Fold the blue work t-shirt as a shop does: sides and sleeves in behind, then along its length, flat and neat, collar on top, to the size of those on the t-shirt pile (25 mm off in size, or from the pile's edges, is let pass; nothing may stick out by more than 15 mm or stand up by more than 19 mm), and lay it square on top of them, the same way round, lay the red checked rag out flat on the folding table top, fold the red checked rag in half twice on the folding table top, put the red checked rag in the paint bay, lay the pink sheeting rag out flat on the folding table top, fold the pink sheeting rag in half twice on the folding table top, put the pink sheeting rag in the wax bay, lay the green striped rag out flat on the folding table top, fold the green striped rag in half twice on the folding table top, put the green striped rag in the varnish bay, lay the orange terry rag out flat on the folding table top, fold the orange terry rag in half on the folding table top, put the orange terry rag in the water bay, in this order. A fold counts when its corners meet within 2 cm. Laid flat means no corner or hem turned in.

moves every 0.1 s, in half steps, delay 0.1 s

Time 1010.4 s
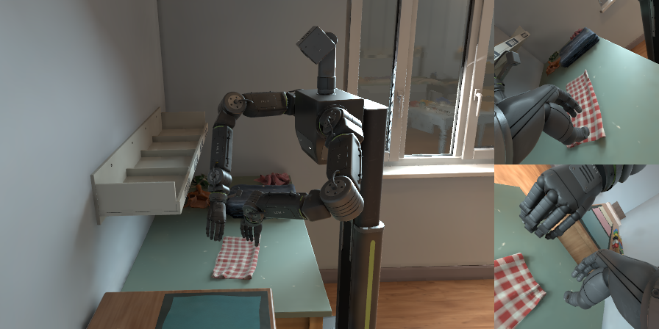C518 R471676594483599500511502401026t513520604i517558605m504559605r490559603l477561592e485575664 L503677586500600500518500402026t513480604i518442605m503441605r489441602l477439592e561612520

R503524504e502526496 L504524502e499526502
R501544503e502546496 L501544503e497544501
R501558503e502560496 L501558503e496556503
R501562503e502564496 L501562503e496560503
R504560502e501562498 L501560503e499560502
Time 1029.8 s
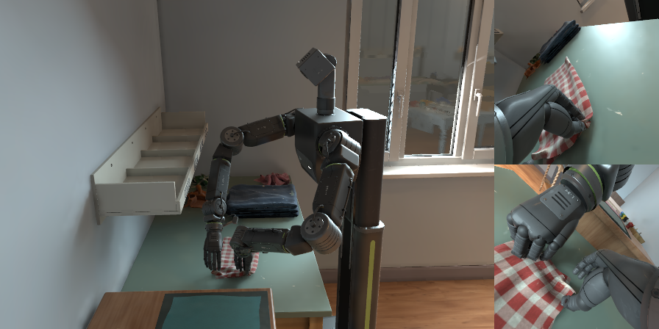C518 R470706596500600500500500400038t513514605i518564605m503564605r490564602l477566591e483612671 L495711594500600500500500400000t511470605i516458605m503458605r489461603l477460592e550643531

R513524495t500502500i500498500m500499500
R511526501t499500500i500499500
R509526504i500501500e506532505
R506520507t500498500e505528509
R504514506i500501500e504526511
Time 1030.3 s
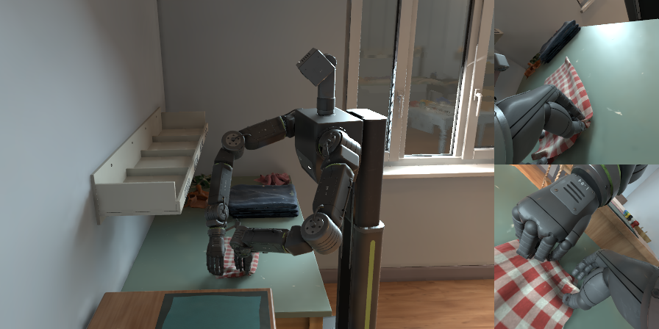C518 R472712596501600501500501400035t512515605i518563606m503563605r490564602l477566591e485617671 L495711594500600500500500400000t511470605i516458605m503458605r489461603l477460592e550643530

R502506505
hold
hold
hold
hold
R502502501
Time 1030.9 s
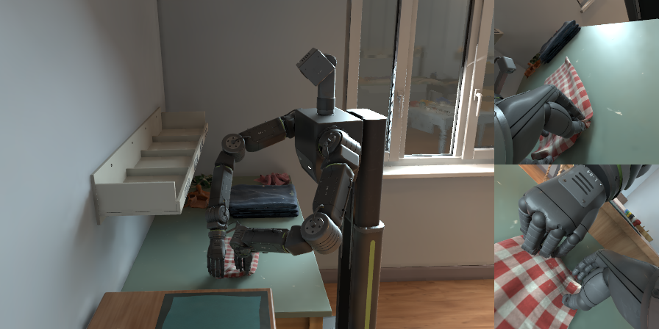C518 R472713596501600501500501400036t513515605i518563606m503563605r490564602l477566591e485619672 L495711594500600500500500400000t511470605i516458605m503458605r489461603l477460592e550643531

R502504501
R504508502
R504508502
hold
Rm500501500
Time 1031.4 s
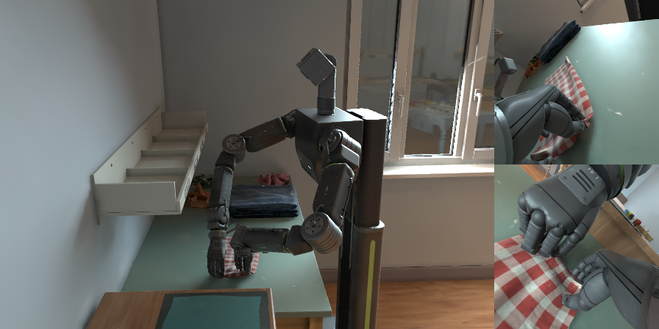C518 R472713596500600501500501400036t512515604i517563605m503563605r490564602l477566591e485619671 L495711594500600500500500400000t511470605i516458605m503458605r489461603l477460592e550643531

Rt500501500
R503506504
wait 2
Rt500503500i500497500m500498501r500497500l500496500
R503506508t500505500i500495500m500496500r500495500l500494500
R503506512m500495500r500495500l500494500
R503504517i500495500m500495500r500495500l500495500
R502504519t500504500i500495500m500495500r500494500l500495500
